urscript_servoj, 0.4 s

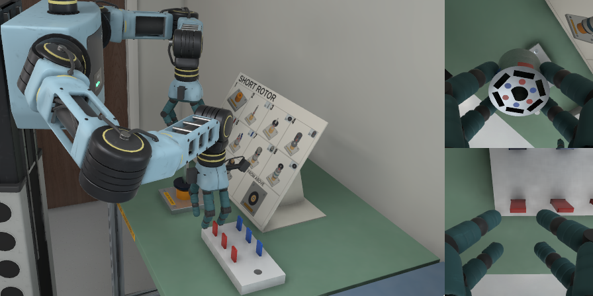R joints 64 61 -81 124 -108 85 -48, 379 -209 78, 0 0 -100, 34 -94 0, 31, tips 19 -24 131, 19 24 131, -19 24 131, -19 -24 131. L joints 85 33 -86 127 -92 94 75, 325 57 176, -2 0 -100, 95 -31 -2, 36, tips 19 26 130, 19 -26 131, -19 -26 131, -19 26 131. Torso joints 730. Base. Camera 307 -1137 677, 9 90 -42, 100 -8 5
servoj([1.1195, 1.0734, -1.4190, 2.1670, -1.8902, 1.4865, -0.8301]) # right
rq_move(183) # right
set_thumb([0.019, -0.024, 0.131]) # right
set_index([0.019, 0.024, 0.131]) # right
set_middle([-0.019, 0.024, 0.131]) # right
set_ring([-0.019, -0.024, 0.131]) # right
servoj([1.4798, 0.5757, -1.4933, 2.2083, -1.6015, 1.6401, 1.3101]) # left
rq_move(173) # left
set_thumb([0.019, 0.026, 0.130]) # left
set_index([0.019, -0.026, 0.131]) # left
set_middle([-0.019, -0.026, 0.131]) # left
set_ring([-0.019, 0.026, 0.131]) # left
set_torso([0.730])
set_base([0.000, 0.000, 0.0000])

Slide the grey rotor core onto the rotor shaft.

servoj([1.1190, 1.0740, -1.4189, 2.1685, -1.8905, 1.4856, -0.8292]) # right
rq_move(182) # right
servoj([1.5026, 0.3166, -1.4827, 2.0247, -1.5894, 1.6528, 1.6854]) # left
rq_move(208) # left
set_thumb([0.018, 0.006, 0.123]) # left
set_index([0.020, 0.008, 0.115]) # left
set_middle([-0.018, 0.007, 0.115]) # left
set_ring([-0.017, -0.007, 0.117]) # left
